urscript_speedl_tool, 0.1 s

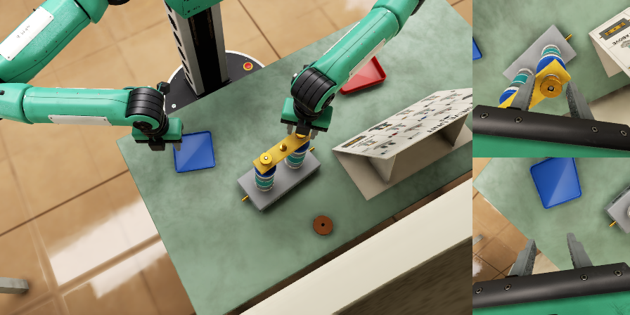R -223 915 387, 0 100 1, 100 0 -1, 47. L 127 904 415, 0 100 1, 97 0 -25, 48. Base. Camera 1155, -4 93 36, 100 5 0

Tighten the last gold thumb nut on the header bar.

speedl(in_tool([0.000, 0.000, 0.000, 0.00, 0.00, 0.00]), a=5) # right
rq_move(145) # right
speedl(in_tool([0.000, 0.000, 0.000, 0.00, 0.00, 0.00]), a=5) # left
rq_move(157) # left
set_base([0.000, 0.000, 0.00])
